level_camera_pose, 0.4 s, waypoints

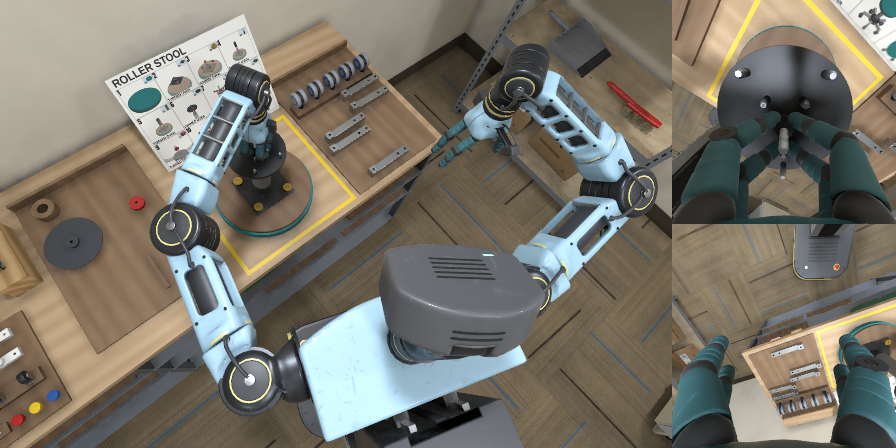R 343 673 439, 0 100 0, -95 0 -32, 112, tips 19 -66 131, 19 66 131, -19 66 131, -19 -66 131. L -119 819 501, 0 100 -2, 24 2 97, 6, tips 18 11 129, 19 -11 130, -19 -9 129, -19 8 129. Base. Camera 1861, 8 93 35, 100 -9 0
R586668360500600500405500468112t500500500i500500500m500500500r500500500 L470705375500600498524502597006t500500500i500500500m500500500r500500500 B500500500

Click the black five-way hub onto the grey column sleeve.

L470703375500600498524502597000t501483492i500529483m500526484r500474484
